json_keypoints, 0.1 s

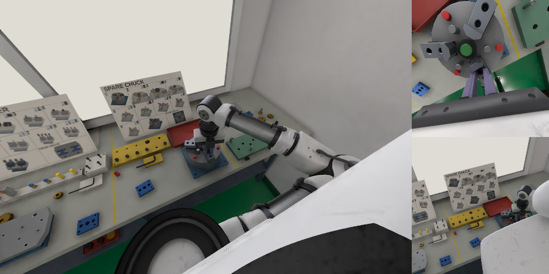R 548 -196 975, 0 0 -100, -31 -95 0, 15. Base. Head -26 49. Camera 240 -34 1460, 60 -29 -75, -44 -90 0
{"arm": {"points": [547.7, -195.5, 1095.0, 553.4, -179.0, 975.0, 542.4, -212.4, 975.0]}, "base": [0.0, 0.0, 0.000], "head": [-0.450, 0.849]}

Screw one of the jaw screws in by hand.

{"arm": {"points": [548.0, -195.1, 1095.0, 556.9, -171.9, 975.0, 539.6, -218.9, 975.0]}, "base": [0.0, 0.1, 0.000]}
